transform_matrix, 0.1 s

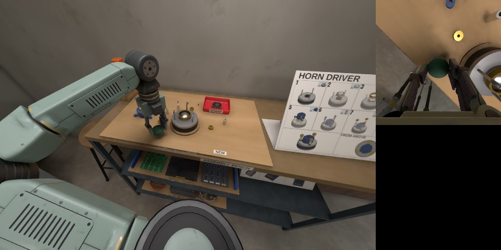R 597 133 63, 0 0 -100, 65 -76 0, 47. Base. Camera 237 1 436, 71 1 -70, 2 -100 0
matrix: 0.763 0.647 0.000 0.597 0.647 -0.763 0.000 0.133 0.000 0.000 -1.000 0.063; gripper: 0.047
base: 0.000 0.000 0.000

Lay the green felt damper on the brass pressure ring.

matrix: 0.763 0.646 -0.002 0.601 0.646 -0.763 0.001 0.127 -0.001 -0.002 -1.000 0.110; gripper: 0.041
